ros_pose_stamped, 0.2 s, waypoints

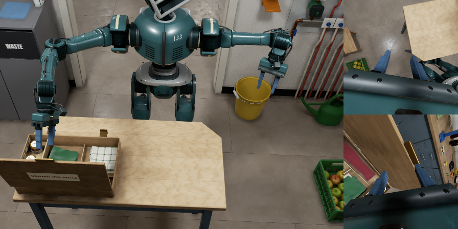R 674 -430 387, 65 -3 -76, 72 -28 63, 67. L 368 441 421, 34 -16 -93, -43 -90 0, 50. Base. Camera 1552 27 1586, -66 1 -75, -2 100 3
right_pose: {position: {x: 0.6743, y: -0.4297, z: 0.3867}, orientation: {x: 0.752, y: 0.560, z: 0.270, w: 0.220}}
right_gripper: {position: 0.0668}
left_pose: {position: {x: 0.3685, y: 0.4408, z: 0.4213}, orientation: {x: 0.957, y: -0.216, z: 0.189, w: 0.041}}
left_gripper: {position: 0.0499}
base: {forward: 0.0000, left: 0.0000, turn_left: 0.000}

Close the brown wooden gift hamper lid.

right_pose: {position: {x: 0.6859, y: -0.4223, z: 0.3967}, orientation: {x: 0.708, y: 0.611, z: 0.262, w: 0.237}}
left_pose: {position: {x: 0.3684, y: 0.4408, z: 0.4214}, orientation: {x: 0.957, y: -0.216, z: 0.189, w: 0.041}}
base: {forward: 0.0000, left: -0.0002, turn_left: 0.000}
